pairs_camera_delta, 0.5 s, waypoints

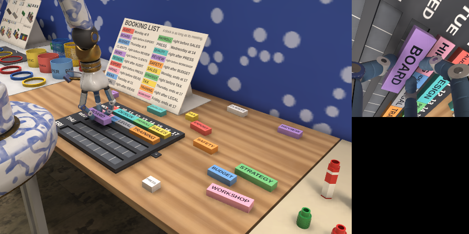R -247 -16 1074, 5 86 50, 69 -39 61, 32, tips 0 -30 147, 18 11 146, -18 12 147. Base. Camera 514, 1 -90 -44

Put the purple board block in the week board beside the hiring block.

position x=+0 y=+8 z=+4 rotation rx=+0.4 ry=+0.0 rz=+0.0 grip=-15 thumb thumb_x=+0 thumb_y=+11 thumb_z=-4 index index_x=-2 index_y=-6 index_z=-2 middle middle_x=+3 middle_y=-6 middle_z=-2
